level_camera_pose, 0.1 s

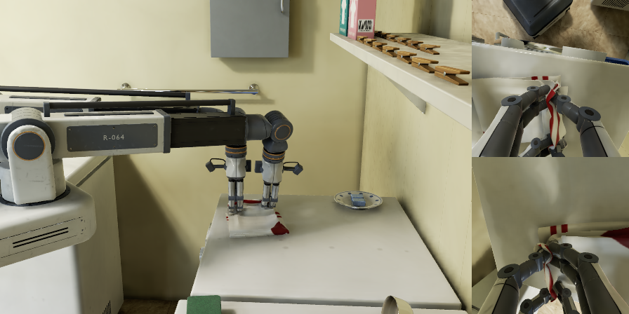R 86 532 1346, -8 96 27, 3 28 -96, 0, tips 0 -8 146, 12 5 146, -12 4 147. L -4 541 1341, -1 100 0, -1 0 100, 0, tips 0 7 147, 12 -8 148, -12 -7 147. Camera 575, 0 28 96, 100 1 0
R522633586492596527503528404000t500500500i500500500m500500500 L499635585499600500499500600000t500500500i500500500m500500500

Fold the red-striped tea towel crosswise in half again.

R522634585492596528504529404000t500509496i500493498m500494497 L499636584t500487494i500510496m500508497
